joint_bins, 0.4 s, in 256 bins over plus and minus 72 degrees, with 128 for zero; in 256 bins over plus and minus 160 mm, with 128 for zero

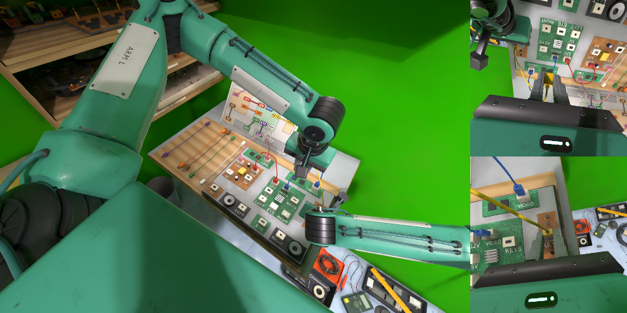R joints 77 22 -118 118 25 -86 -61, 505 -63 80, 64 -7 -77, -11 -99 0, 17. L joints 110 24 -114 117 90 -68 85, 499 49 263, 17 -2 -99, 10 99 0, 17. Torso joints 761. Base. Head 32 50. Camera 122 41 708, 54 34 -77, 53 -85 0

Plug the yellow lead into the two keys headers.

126 127 127 126 126 129 128 1 128 128 128 128 128 128 128 0 128 128 128 128 128 128
